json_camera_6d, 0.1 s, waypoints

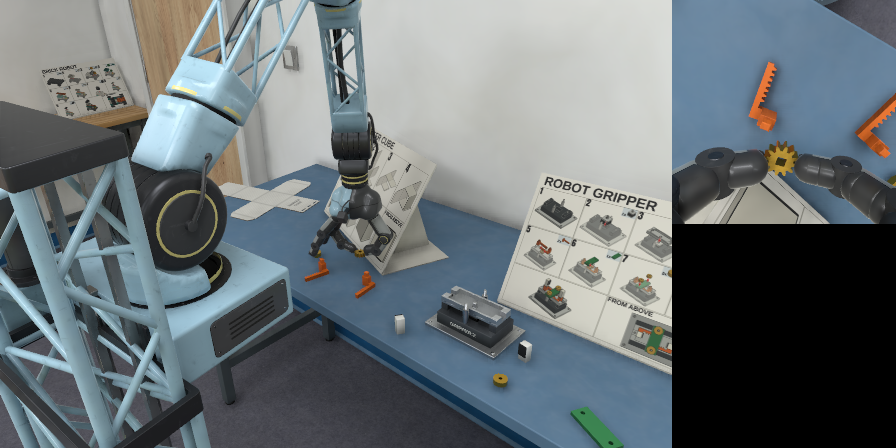R 55 66 1287, 7 88 46, -91 -13 38, 19, tips 0 -24 158, 30 107 170, 0 18 160, -30 107 170. Base. Camera 717, -6 -89 -44
{"arm": {"position": [0.055, 0.066, 1.287], "rotation": [-0.398, 0.452, -0.798, -0.914, -0.128, 0.384], "gripper": 0.019, "thumb": [0.000, -0.024, 0.158], "index": [0.030, 0.107, 0.170], "middle": [0.000, 0.018, 0.160], "ring": [-0.030, 0.107, 0.170]}, "base": [0.000, 0.000, 0.000]}

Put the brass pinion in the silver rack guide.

{"arm": {"position": [0.118, 0.083, 1.237], "rotation": [-0.393, 0.451, -0.801, -0.916, -0.122, 0.381], "gripper": 0.005, "thumb": [0.000, -0.020, 0.156], "index": [0.030, 0.105, 0.171], "middle": [0.000, 0.013, 0.158], "ring": [-0.030, 0.105, 0.171]}, "base": [0.000, 0.000, 0.000]}
